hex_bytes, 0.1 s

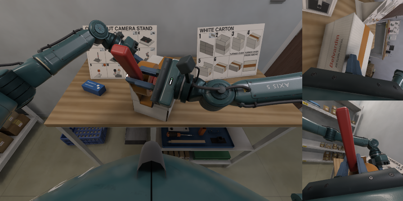R -48 203 277, -92 0 38, 32 -54 78, 23. L -31 304 485, 75 66 7, 65 -71 -27, 0. Base. Head 0 48. Camera 1358, 0 74 67, 100 0 0

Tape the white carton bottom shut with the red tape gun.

82E7D18018007FC7E3FF8800800800800800800FFF800800800800800
